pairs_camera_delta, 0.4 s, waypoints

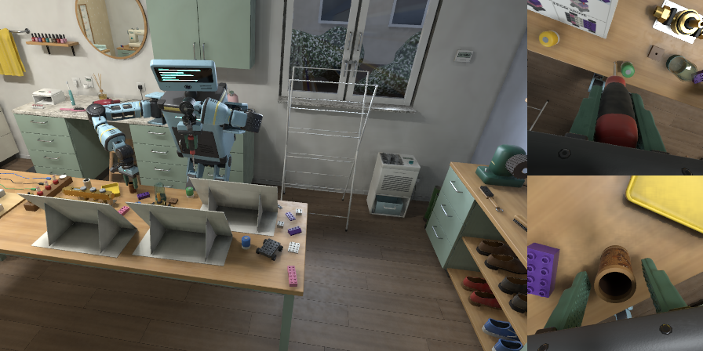R -759 53 1818, -3 86 51, -88 -27 39, 57. L -361 -149 1590, -3 85 52, -100 -4 1, 29. Base. Camera 1057, 3 -86 -52

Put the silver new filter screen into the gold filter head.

R: position x=-29 y=-46 z=-28 rotation rx=+0.1 ry=+1.1 rz=+0.5 grip=+4 | L: position x=+0 y=+0 z=+0 grip=-29
